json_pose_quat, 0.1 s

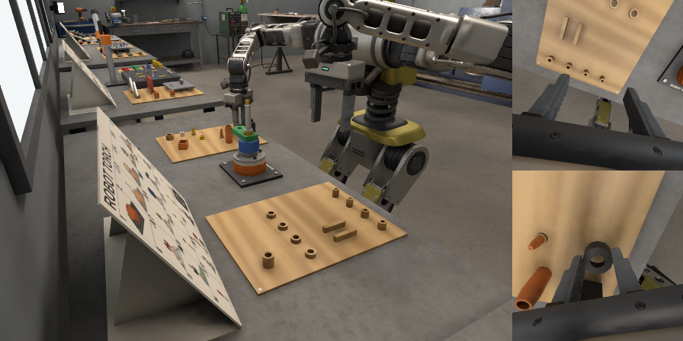R 313 -299 824, 0 0 -100, -89 -46 0, 35. L 371 287 1010, 0 0 -100, 17 -99 0, 70. Base. Camera 814 836 1236, -40 -81 -44, -89 45 -2
{"right": {"position": [0.313, -0.299, 0.824], "rotation": [0.001, -0.854, 0.520, 0.000], "gripper": 0.035}, "left": {"position": [0.371, 0.287, 1.010], "rotation": [0.001, 0.996, 0.086, 0.000], "gripper": 0.070}, "base": [0.000, 0.000, 0.000]}

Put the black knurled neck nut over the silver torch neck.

{"right": {"position": [0.315, -0.295, 0.866], "rotation": [0.001, -0.857, 0.516, 0.000], "gripper": 0.000}}
